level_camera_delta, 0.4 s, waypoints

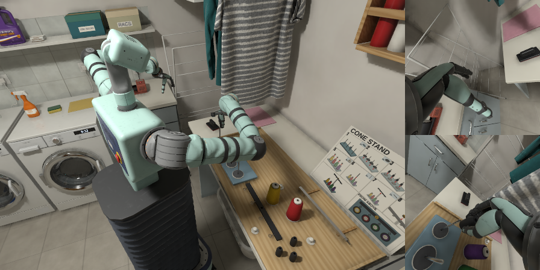R 68 666 976, 1 100 0, -14 1 99, 15, tips 13 25 105, 21 53 105, 6 52 105. L -245 572 1248, 0 100 0, -54 0 -84, 81, tips 13 10 103, 18 -89 104, 3 -90 105. Base. Camera 861, -3 60 80, 100 6 0

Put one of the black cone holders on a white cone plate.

R489502507501499501486t502509498i499495499m500497499 L500500500t500500500
